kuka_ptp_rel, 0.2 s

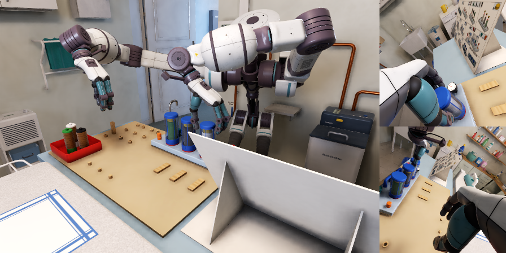R joints -28 118 77 77 127 -77 -48, 791 -435 231, 0 0 -100, 47 88 0, 55, tips 21 21 153, 30 96 155, 6 95 155. L joints 154 8 -109 90 103 -111 156, 714 -51 157, 1 -1 -100, -12 -99 1, 64, tips 21 -16 153, 30 -100 155, 6 -100 155. Torso joints 280. Base. Camera 1444 192 479, -85 -36 -38, -38 92 -2

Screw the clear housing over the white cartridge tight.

R: PTP_REL {A1 -0.02, A2 0.16, A3 0.00, A4 -0.20, A5 0.03, A6 -0.04, A7 -0.03}
R: GRIP(54.7)
L: PTP_REL {A1 0.71, A2 -1.61, A3 -2.17, A4 -3.56, A5 5.86, A6 -0.50, A7 6.42}
L: GRIP(63.2)
